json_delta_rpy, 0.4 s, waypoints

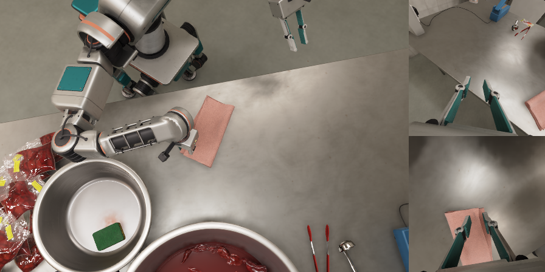R 553 -410 65, 6 -1 -100, -98 -19 -6, 33. L 686 95 191, 63 -22 -74, -33 -94 0, 36. Camera 748 -588 1219, -14 21 -97, 83 55 0

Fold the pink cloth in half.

{"right": {"position": {"x": 4.8, "y": 3.4, "z": -39.1}}, "left": {"position": {"x": 0.0, "y": 0.2, "z": 0.0}}}
